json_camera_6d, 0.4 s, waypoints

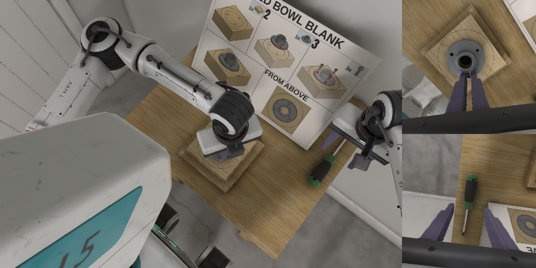R 329 47 746, 5 34 94, -76 -60 25, 64. L 66 50 789, 5 34 94, 94 -32 7, 10. Base. Camera 1641, -5 -34 -94
{"right": {"position": [0.329, 0.047, 0.746], "rotation": [-0.652, 0.724, -0.226, -0.757, -0.602, 0.253], "gripper": 0.064}, "left": {"position": [0.066, 0.050, 0.789], "rotation": [-0.328, -0.883, 0.336, 0.944, -0.324, 0.070], "gripper": 0.010}, "base": [0.000, 0.000, 0.000]}

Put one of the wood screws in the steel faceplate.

{"right": {"position": [0.329, 0.046, 0.747], "rotation": [-0.657, 0.720, -0.223, -0.752, -0.607, 0.257], "gripper": 0.064}, "left": {"position": [0.066, 0.052, 0.793], "rotation": [-0.328, -0.883, 0.336, 0.944, -0.324, 0.069], "gripper": 0.000}, "base": [0.000, 0.000, 0.000]}
